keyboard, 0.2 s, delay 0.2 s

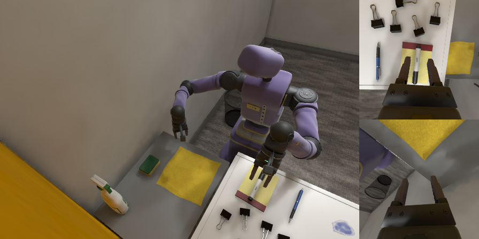R -75 891 681, 0 100 0, -96 0 -30, 48. L 198 671 313, -30 86 -40, -81 -1 59, 36. Camera 970, -7 75 66, 100 9 0

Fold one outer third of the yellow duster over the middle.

R> f1
